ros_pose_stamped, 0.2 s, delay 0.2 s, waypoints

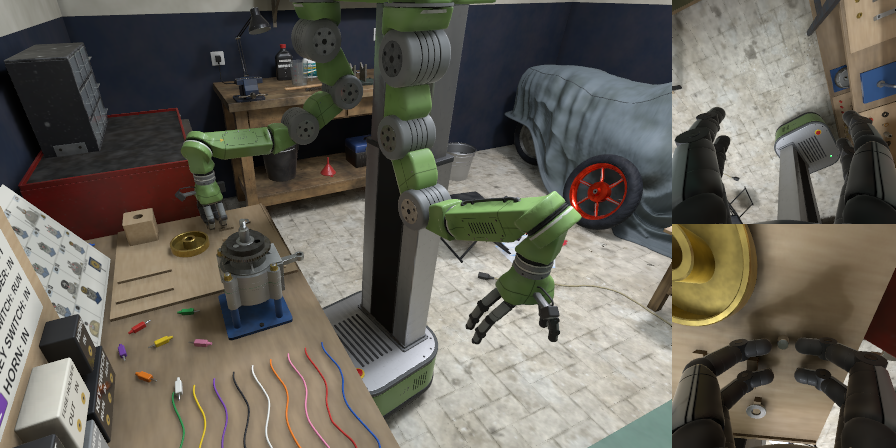R 448 -241 15, 0 0 -100, 0 -100 0, 22, tips 19 -19 130, 18 19 130, -18 19 131, -18 -19 130. L 114 573 70, 0 0 -100, 85 -53 0, 126, tips 18 74 147, 18 -74 147, -18 -74 147, -18 74 147. Base. Camera 693 832 645, -47 -71 -52, -83 55 -1
right_pose: {position: {x: 0.4475, y: -0.2408, z: 0.0148}, orientation: {x: -1.000, y: 0.000, z: 0.001, w: 0.001}}
right_gripper: {position: 0.0225}
right_thumb: {thumb_x: 0.0185, thumb_y: -0.0193, thumb_z: 0.1304}
right_index: {index_x: 0.0184, index_y: 0.0192, index_z: 0.1304}
right_middle: {middle_x: -0.0184, middle_y: 0.0186, middle_z: 0.1307}
right_ring: {ring_x: -0.0184, ring_y: -0.0193, ring_z: 0.1303}
left_pose: {position: {x: 0.1141, y: 0.5727, z: 0.0701}, orientation: {x: -0.873, y: -0.487, z: -0.002, w: 0.001}}
left_gripper: {position: 0.1261}
left_thumb: {thumb_x: 0.0184, thumb_y: 0.0740, thumb_z: 0.1466}
left_index: {index_x: 0.0184, index_y: -0.0741, index_z: 0.1465}
left_middle: {middle_x: -0.0184, middle_y: -0.0741, middle_z: 0.1465}
left_ring: {ring_x: -0.0184, ring_y: 0.0741, ring_z: 0.1465}
base: {forward: 0.0000, left: 0.0000, turn_left: 0.000}

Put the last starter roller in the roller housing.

right_pose: {position: {x: 0.4477, y: -0.2408, z: 0.0148}, orientation: {x: -1.000, y: -0.006, z: 0.001, w: 0.001}}
right_gripper: {position: 0.0101}
right_thumb: {thumb_x: 0.0185, thumb_y: -0.0143, thumb_z: 0.1303}
right_index: {index_x: 0.0184, index_y: 0.0118, index_z: 0.1304}
right_middle: {middle_x: -0.0184, middle_y: 0.0113, middle_z: 0.1308}
right_ring: {ring_x: -0.0184, ring_y: -0.0124, ring_z: 0.1303}
left_pose: {position: {x: 0.1142, y: 0.5726, z: 0.0701}, orientation: {x: -0.874, y: -0.486, z: 0.000, w: -0.002}}
base: {forward: -0.0001, left: 0.0000, turn_left: 0.000}
